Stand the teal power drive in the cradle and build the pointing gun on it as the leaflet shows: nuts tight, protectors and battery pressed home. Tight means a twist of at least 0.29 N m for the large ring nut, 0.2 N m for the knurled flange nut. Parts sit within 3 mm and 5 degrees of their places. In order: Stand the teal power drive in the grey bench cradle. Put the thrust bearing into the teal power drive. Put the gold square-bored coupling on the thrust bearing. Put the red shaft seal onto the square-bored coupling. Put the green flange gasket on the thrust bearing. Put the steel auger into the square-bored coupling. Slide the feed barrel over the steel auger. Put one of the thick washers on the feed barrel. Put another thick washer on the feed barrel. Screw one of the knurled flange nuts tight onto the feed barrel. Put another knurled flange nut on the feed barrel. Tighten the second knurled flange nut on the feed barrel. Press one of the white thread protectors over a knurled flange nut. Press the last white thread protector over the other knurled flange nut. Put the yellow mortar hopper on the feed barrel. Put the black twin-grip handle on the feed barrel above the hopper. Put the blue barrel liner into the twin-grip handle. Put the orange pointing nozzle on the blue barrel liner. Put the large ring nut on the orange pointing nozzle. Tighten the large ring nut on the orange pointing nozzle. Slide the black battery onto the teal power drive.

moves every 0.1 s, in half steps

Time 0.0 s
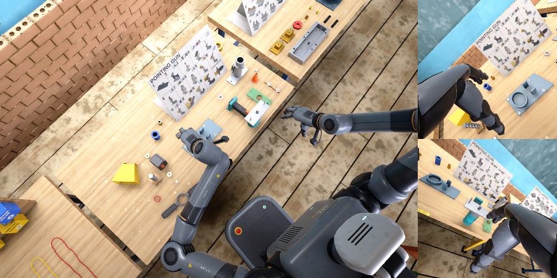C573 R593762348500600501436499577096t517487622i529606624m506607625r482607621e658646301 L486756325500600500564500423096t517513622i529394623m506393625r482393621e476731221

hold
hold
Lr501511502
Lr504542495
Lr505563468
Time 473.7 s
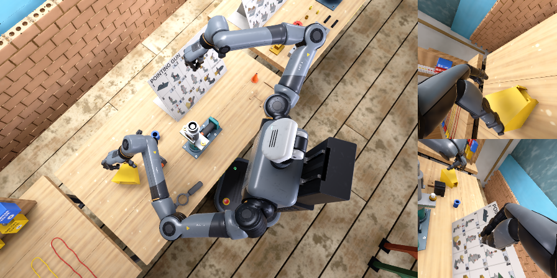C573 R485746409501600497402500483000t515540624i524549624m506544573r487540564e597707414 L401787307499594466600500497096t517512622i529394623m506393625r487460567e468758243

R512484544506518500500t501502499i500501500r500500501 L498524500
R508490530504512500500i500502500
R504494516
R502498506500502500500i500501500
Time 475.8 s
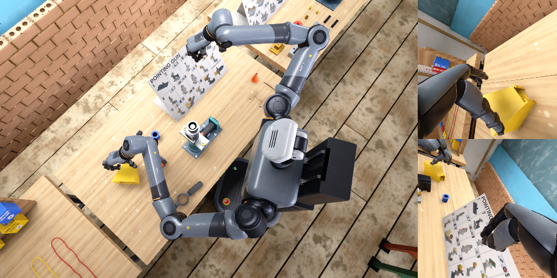C573 R487743417500600500400500493000t514539623i524548624m506544573r487540564e599707413 L401791307499594466600500497096t517512622i529394623m506393625r487460567e469759243

L502514500
L504526498
L504536498500502500500e502508494
L502538500
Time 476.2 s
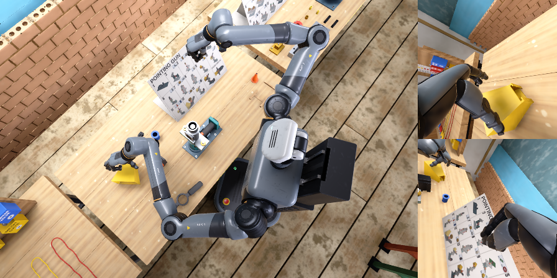C573 R487744417501600500400500493000t514539623i524548624m506544573r487540564e599707413 L402795307499594466600500497096t517512622i529394623m506393625r487460567e469760242

L500540500
Ri500502500 L500540500
Ri500503500 L500540500
L500538500
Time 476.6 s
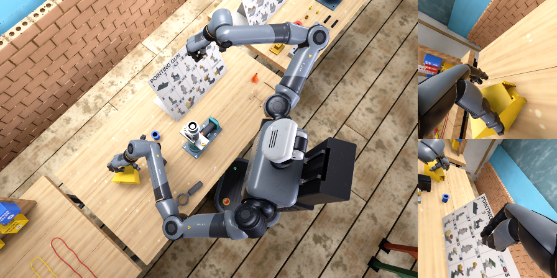C573 R487743417500600500400500493000t514539623i524548624m506544573r487540564e599707413 L402804307499594466600500497096t517512622i529394623m506393625r487460567e471764242

L502532500
L502524500
L500512500
hold
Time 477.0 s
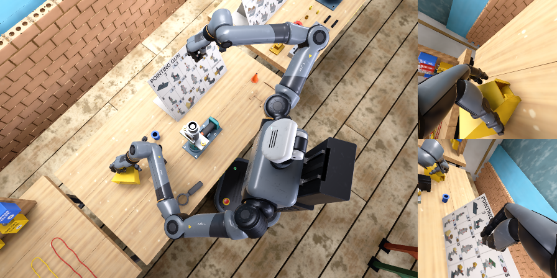C573 R487743417500600500400500493000t514539623i524548624m506544573r487540564e599707413 L402810307499594466600500496096t517512622i529394623m506393625r487460567e472766242

hold
Lt500494502i499508502m500503500
Lt500492502i499510502m500505500
Li499508501m500505500
Li500505500m500505500
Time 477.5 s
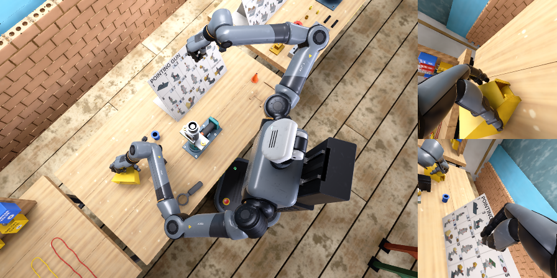C573 R487743417500600500400500493000t514539623i524548624m506544573r487540564e599707413 L402810307499594467600500496089t517506623i528404625m506398625r487460567e472766242

Li500504500m500505500
Li500504500m500505500
Lt500504500i500504500m500505500
Li500504500m500505500
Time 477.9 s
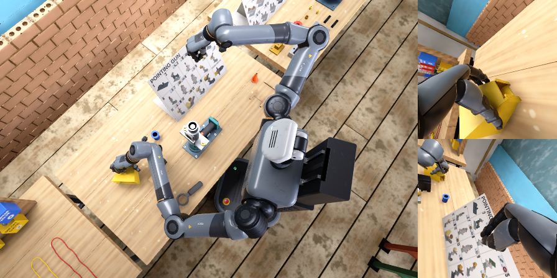C573 R487743417500600500400500493000t514539623i524548624m506544573r487540564e599707413 L402810307499594467600500496082t517505624i528409625m506404625r487460567e472766242

Li500504500m500505500
Li500504500m500505500
Li500504500m500505500
Lt500501500i500504500m500505500
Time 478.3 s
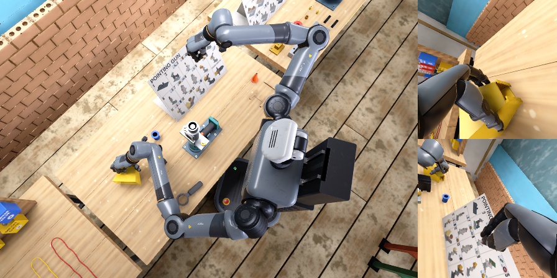C573 R487743417500600500400500493000t514539623i524548624m506544573r487540564e599707413 L402810307499594467600500496080t517508623i527414625m506409625r487460567e472766242

Li500504500m500505500
Li500504500m500505500
Rt501502499 Li500505500m500505500
Li500505500m500505500
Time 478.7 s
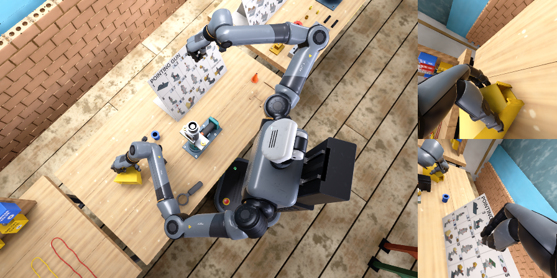C573 R487743417500600500400500493000t514539623i524548624m506544573r487540564e599707413 L402810307499594467600500496076t517509623i527419625m506415625r487460567e472766242

Rt501503499 Li500505500m500501500
Ri500502500m500500499r500500499 Li500505500m500499500
Rt501504499m500500498 Lt500496501i500501500m500501500
Rr500500498 Lt500489502i500503499m500505499r500500499
Rt501503499i500502500 Lt500481504i500506499m500508499r500500497
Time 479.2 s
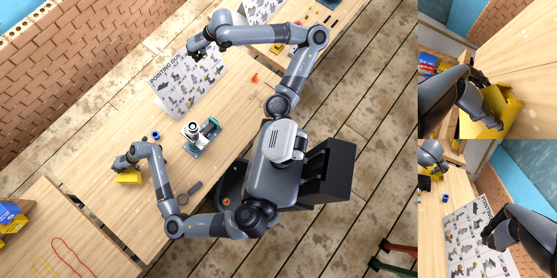C573 R487743417500600500400500493000t514539623i524548624m506544571r487540563e599707413 L402810307499594467600500496071t517507623i526422625m506416625r487460566e472766242

Lt500479503i499510498m500510498
Lr500500497
Ri500502500 Lr500500497
Lr500500497
Rm500500499 Li499510499r500500497
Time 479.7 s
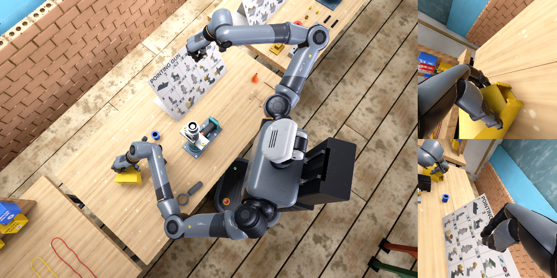C573 R487743417500600500400500493000t514539623i524548624m506544571r487540562e599707413 L402810307499594466600500497070t516505624i526422624m506417624r487460561e472766242

hold
Lt501482503r500499497
hold
hold
Lr500499499
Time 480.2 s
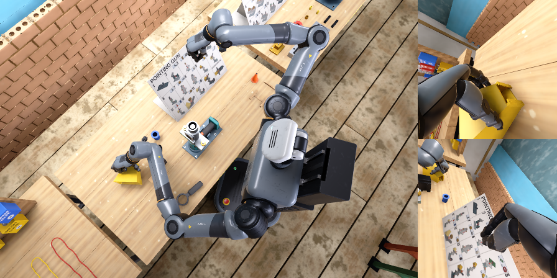C573 R487743417500600500400500493000t514539623i524548624m506544570r487540562e599707413 L402810307499594467600500497070t516506624i526422625m506417624r487458557e472766242

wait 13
Ri500503500
hold
hold
hold
Ri500502500
Ri500502500r500501500 Lt501483503r500499499
hold
Ri500503500
hold
hold
hold
hold
hold
hold
hold
Rr500500499
hold
hold
Ri500502500
L500496500
Rt500503499 L500486500
Ri500503500 L500478500
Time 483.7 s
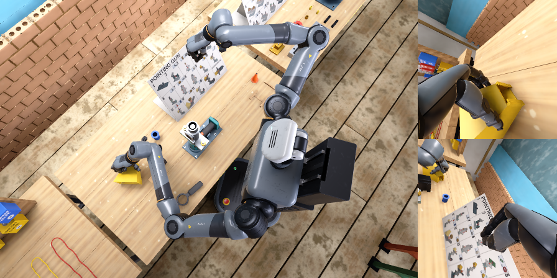C573 R487744417501600500400500493000t514539623i524548624m506544570r487541561e599707413 L402808307499594466600500497070t517506624i526422625m506417624r486457556e471765242

Ri500503500 L500476500
Ri500503500 L500480500
L500488500
hold
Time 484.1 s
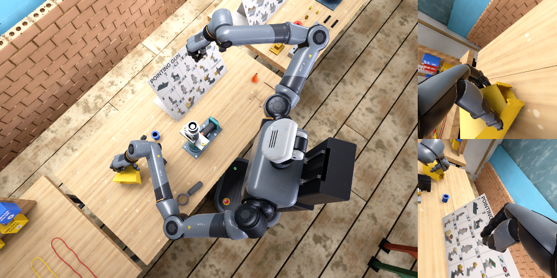C573 R487743417500600500400500493000t513539623i524548624m506544570r487541561e599707413 L402805307499594467600500496070t517506624i526422625m506417624r486457556e471764242

Lt502483503m500509499
hold
Ri500502500
Rt501503499i500502500
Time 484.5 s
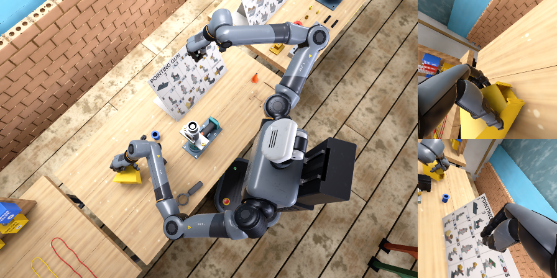C573 R487743417501600500400500493000t513539623i524548624m506544570r487541561e599707413 L402805307499594467600500496070t518506624i526422625m506417625r486457556e471764242

R500496500 L500496500
R500488500e500488500 L500486500t499484503e498482498
R500476500e500474500 L500474500e498470498
R500466498e500464500 L500464498e500462500
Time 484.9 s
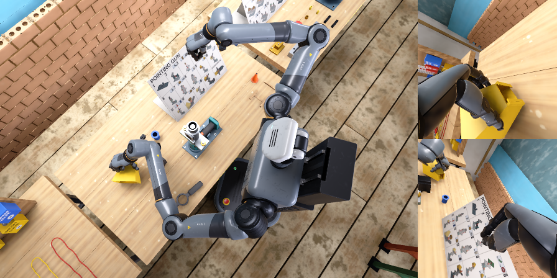C573 R486741417501600500400500493000t513539623i524548624m506544570r487541561e599705413 L402802307499594467600500496071t517507624i526422625m506417625r486457556e471761242

R502456498e500460500 L502458498e500460500
R500448500m500500499e500458500 L502448500e498456500
R500452500e500460500 L502452500e498458500
R500460500i500502500e500462500 L500458500e500460502
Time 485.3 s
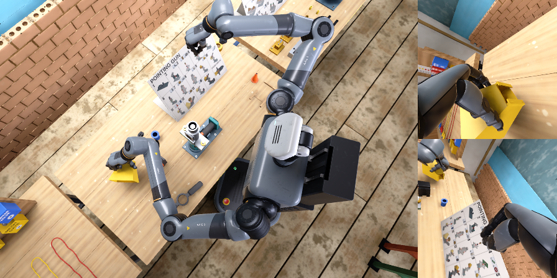C573 R487730417500600500400500493000t513539623i524548624m506544569r487541561e599696413 L402791307499594467600500497071t517507624i526422625m506417625r486457556e470752242

R500462500e502462500 L500460500e500460502
R500460500e500460500 L500458502e500458502
R502458500e500460500 L500458500e500458502
R502456500e502458500 L500458500e500458500
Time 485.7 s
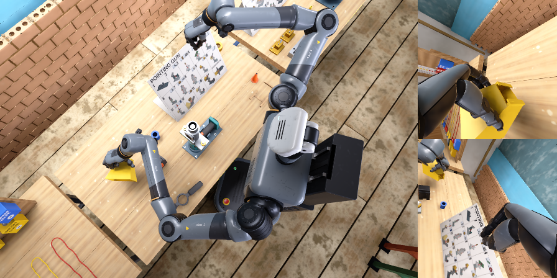C573 R487722417501600500400501493000t513539623i524548624m506544569r487541561e599687414 L402782307499594467600500496071t517507624i526422625m506417625r486457556e470743242

R500456500e500456498 L502456500e500458500
R500462498e500460500 L502460500e500460500
R500462498e502460500 L500460500e500460500
R500460500e502460500 L500460500e500460500
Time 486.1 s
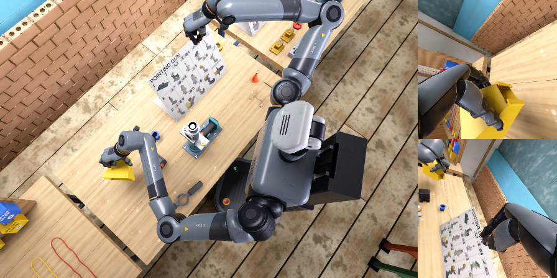C573 R487712417500600500400500493000t513539623i524548624m506544569r487541561e599678413 L402773307499594467600500496071t517507624i526422625m506417625r486457556e470734242

R502460502e500460500 L500460500e500460500
R502460500e500460500 L500458500e500460500
R500460500e500460500 L500458500e500460500
R500460498e500460500 L500460500e500460500
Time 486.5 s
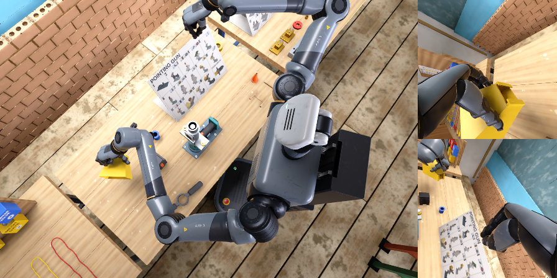C573 R487704417500600500400500493000t513539623i524548624m506544569r487541561e599669413 L402765307499594467600500496071t517507624i526422625m506417625r486457556e470725242

R500460500e500460500 L500462500e500460500
R500464500e502460500 L500464500e500460500
R500472500e502460498 L502470500e502462500
R502482500e502472498 L502480500e502476500
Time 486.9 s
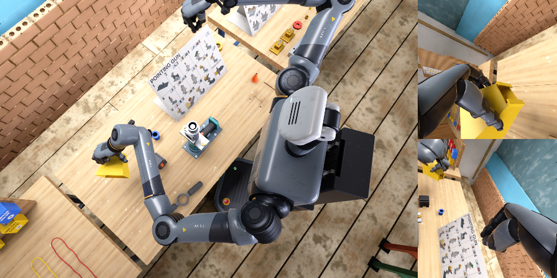C573 R486696417500600500400500493000t513539623i524548624m506544569r487541561e599660413 L402757307499594467600500496071t517507624i526422625m506417625r486457556e470716242

Ri500502500
hold
hold
hold
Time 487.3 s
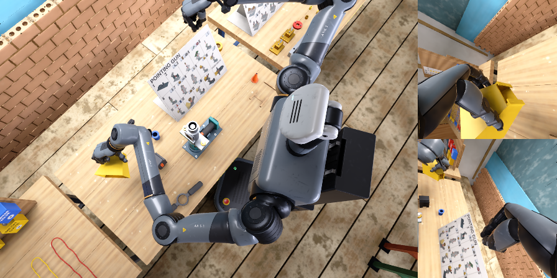C573 R487695417501600500400501493000t513539623i524548624m506544569r487541561e599659413 L402756307499594467600500496071t517507624i526422625m506417625r486457556e471715242

R500498498
hold
hold
L512494504500504500500
L530488510500508500500
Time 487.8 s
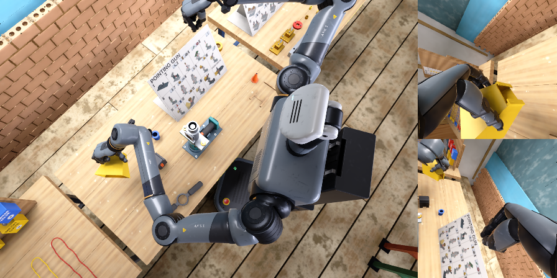C573 R486695417501600500400500493000t513539623i524548624m506544569r487541561e599659413 L403756308499594467600500495071t517507624i526422625m506417625r486457556e471715241

L552480516500514500500
L572472522500520500500
L586468526498522500500
L592468528498524500500e504500484
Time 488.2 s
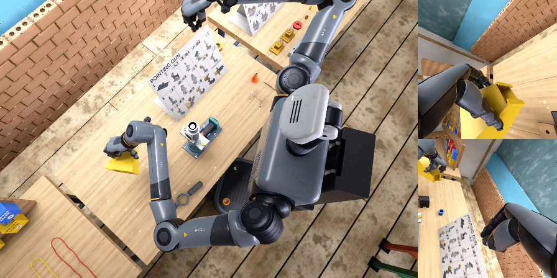C573 R487695417501600500400501493000t513539623i524548624m506544569r487541561e599659413 L417751312493594467598500482071t517507624i526422625m506417625r486457556e472717237

L592466530500524500500e502498488
L592468530500524498500e500500496
Ri500502500 L594468530498526498500
R500498500 L594466530498526498500
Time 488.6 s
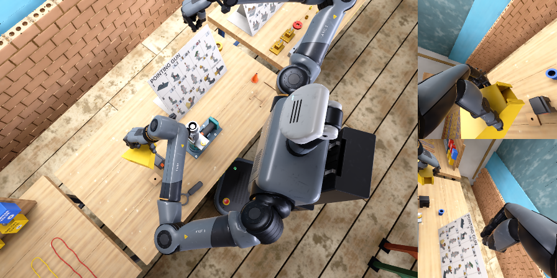C573 R487695417501600500400501493000t513539623i524548624m506544569r487541561e599659413 L437744319487594469593501463071t517507624i526422625m506417625r486457556e472717236

L594466530500526498500
L594468530500524498500
L592468530500524500500
L588468530498524500500e494494534
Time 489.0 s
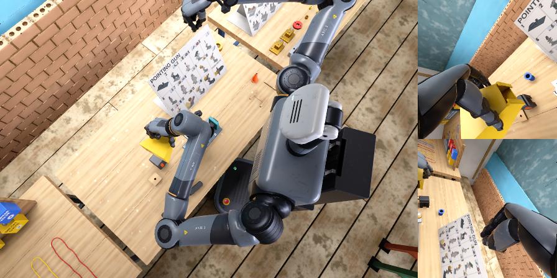C573 R487695417501600500400500493000t513539623i524548624m506544569r487541561e599659413 L457737326481594472584501446071t517507624i526422625m506417625r486457556e472718240

L578472526498522498500
L566482522500518498500
L546504514500512500500
L528524508500508500500
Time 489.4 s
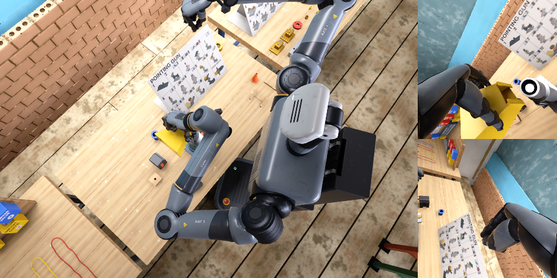C573 R487695417500600500400500493000t513539623i524548624m506544569r487541561e599659413 L471733330477594474576501435071t517507624i526422625m506417625r486457556e472718246

L514530504
L504524500
L500514500
Ri500502500
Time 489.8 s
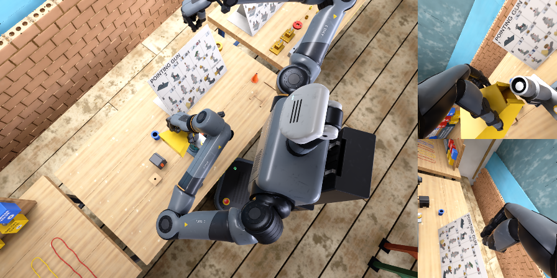C573 R487695417501600500400500493000t513539623i524548624m506544569r487541561e599659413 L473739331477594475575501434070t517507624i526422625m506417625r486457556e473720245

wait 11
Ri500502500
hold
hold
hold
hold
hold
hold
hold
hold
hold
Ri500502500
hold
hold
hold
hold
hold
hold
Rt502503499
Ri500502500
Ri500502500
Ri500502500
Ri500502500 L500500500498500500500
Ri500502500 L500502500
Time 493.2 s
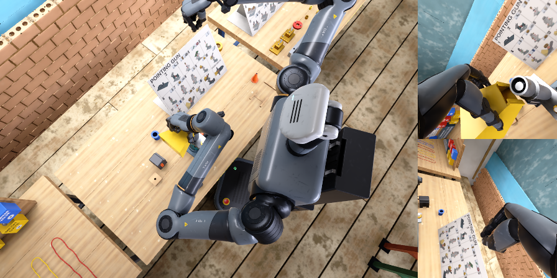C573 R487695417500600500400500493000t514539622i524548624m506544569r487541561e599659413 L473739331477594474575500434070t517507624i526422625m506417625r486457556e473720245

Ri500502500 L500504500496500502500
Ri500502500 L500504502496500502500
Ri500502500 L500504502496500502500
Rt501503499 L500506500
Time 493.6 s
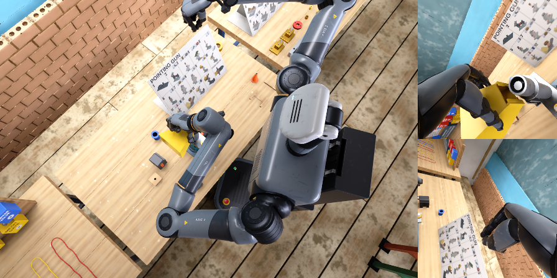C573 R487695417500600500400500493000t514539622i524548624m506544569r487541561e599659413 L473740331476593472575499434070t517507624i526422625m506417625r486457556e473720246

L500506500498500500500
L500508500
L500510500
L500512500
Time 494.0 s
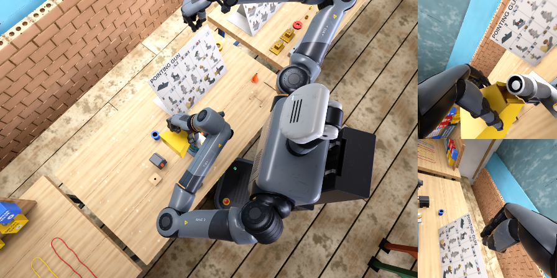C573 R487695417500600500400500493000t514539622i524548624m506544569r487541561e599659413 L473742331476593471575499434070t517507624i526422625m506417625r486457556e473720246

L500510498
L500510498
L502510500
L502510500
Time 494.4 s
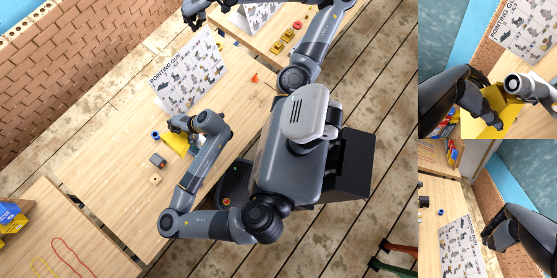C573 R487695417500600500400500493000t514539622i524548624m506544569r487541561e599659413 L473745331476593471575499434070t517507624i526422625m506417625r486457556e473721246

L500510500
Ri500503500 L500510500
L500510500
L500510500
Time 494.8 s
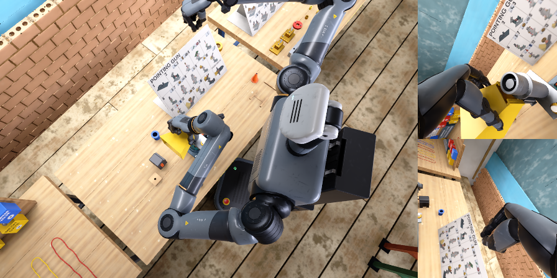C573 R487695417500600500400500493000t514539622i524548624m506544569r487541561e599659413 L473747331476593471575499434070t517507624i526422625m506417625r486457556e474722245

L500510498
L500510498
L502510500
L502510500e498496500
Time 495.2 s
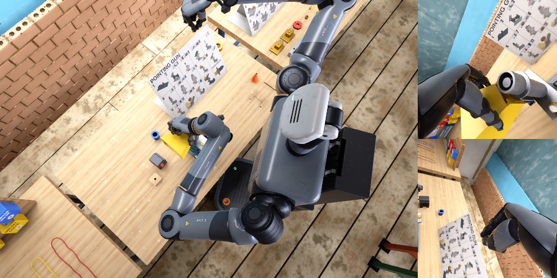C573 R487695417500600500400500493000t514539622i524548624m506544569r487541561e599659413 L473749331476593471575499434070t517507624i526422625m506417625r486457556e474722244

L500510500
L500510500
L500510500
L500510500
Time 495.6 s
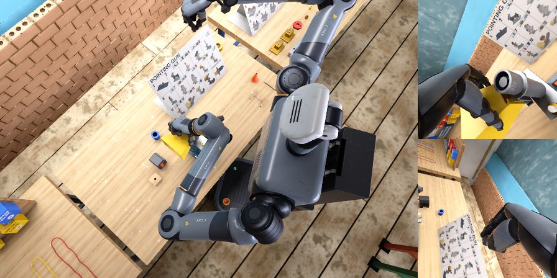C573 R487695417500600500400500493000t514539622i524548624m506544569r487541561e599659413 L473752331476593471575499434070t517507624i526422625m506417625r486457556e474722244

L500510500
L500510498
Ri500503500 L500510498
Ri500503500 L500510500
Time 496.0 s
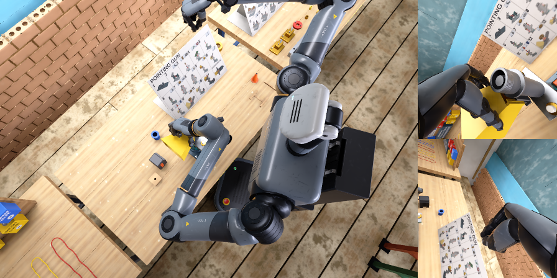C573 R487695417500600500400500493000t514539622i524548624m506544569r487541561e599659413 L473754331476593471575499434070t516507624i526422625m506417625r486457556e474723243

Ri500503500 L500510500
Ri500503500 L502512500
Ri500503500 L500510500
Ri500503500 L500510500
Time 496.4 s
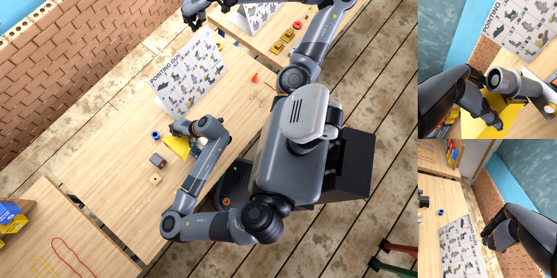C573 R487695417501600500400500493000t514539622i524548624m506544569r487541561e599659413 L473757331476593471575499434070t516507624i526422625m506417625r486457556e475724243

Ri500503500 L500510498
Ri500503500 L500510498
Ri500503500 L500510498
Ri500503500 L500512498
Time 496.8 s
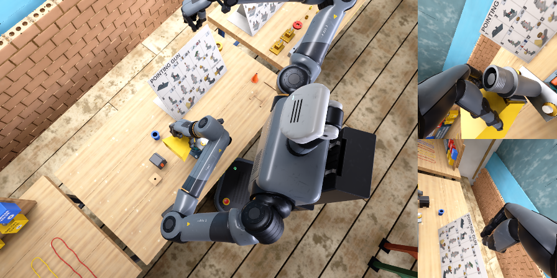C573 R487695417500600500400500493000t514539622i524548624m506544569r487541561e599659413 L473759331476593471575499434070t516507624i526422625m506417625r486457556e475724243

Ri500503500 L500510498
Ri500503500 L500500500
Ri500503500
Ri500503500
Ri500503500 L500500498
Ri500503500
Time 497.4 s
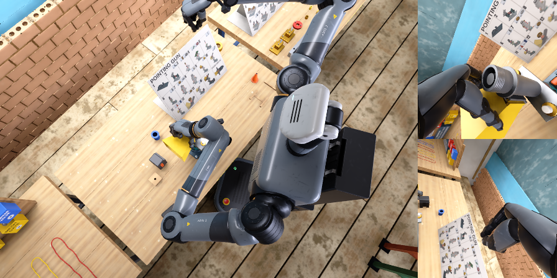C573 R487695417500600500400500493000t514539622i524548624m506544569r487541561e599659413 L473759331476593471575499434070t516507624i526422625m506417625r486457556e475725243

Ri500503500
Ri500503500 Lt501485503i500508499
Ri500503500 Lt500493502i500504500m500504500
Ri500503500 Lt499500500i500499500m500499500
Ri500503500 Lt500501500
Ri500503500 Lt500501500i500499500m500498500
Ri500503500 Lt500502500i500498500m500498500
Ri500503500 Li500497500m500497500
Ri500503500 Lt500503500i501486500m500487500r500502504
Ri500503500 Li502479500m500481500r500501505
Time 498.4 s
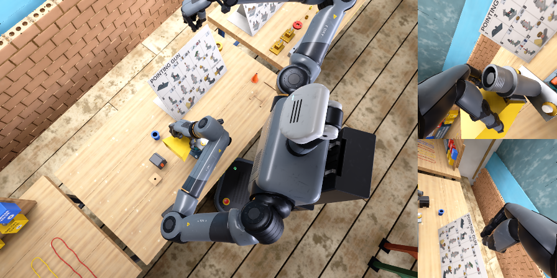C573 R487695417500600500400500493000t514539622i524548624m506544569r487541561e599659413 L473759331476593471575499434081t516510623i527415625m506410625r486458557e476725242

Ri500503500 Lt501502499i502481499m500485499r500501505
Ri500503500 Lr500501506
Ri500503500 L500500500t500501500i500497499
Ri500503500 Lt500501500r500501504
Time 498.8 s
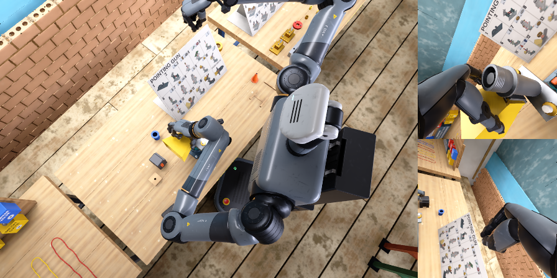C573 R487695417500600500400500493000t514539622i524548624m506544569r487541561e599659413 L473759331476593471575499434096t517512622i529396624m506395624r487459565e476725242

Ri500503500 Li500499500
Rt500502499i500503500
Ri500503500 Lt500499500
Ri500503500
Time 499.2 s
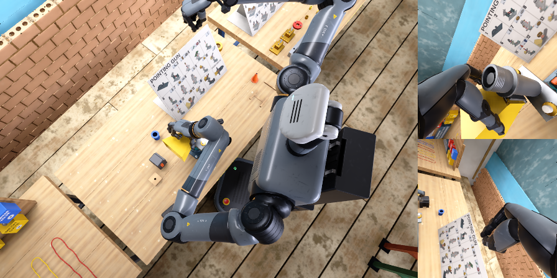C573 R487695417500600500400500493000t513539622i524548624m506544569r487541561e599659413 L473759331476593471575499434096t517513622i529395624m506395624r487460566e476725242

Rt501503499i500503500 L500492500
Ri500503500 L500478500t500499501
Ri500503500 L500456500
Ri500503500 L500434500
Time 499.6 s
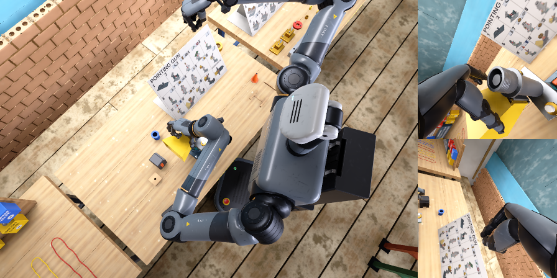C573 R487695417500600500400500493000t513539622i524548624m506544569r487541561e599659413 L473754331476593471575499434096t517511623i529395624m506395624r487460566e475724243

Ri500503500 L502428500
L500434500
L500446500
Ri500502500 L500462500
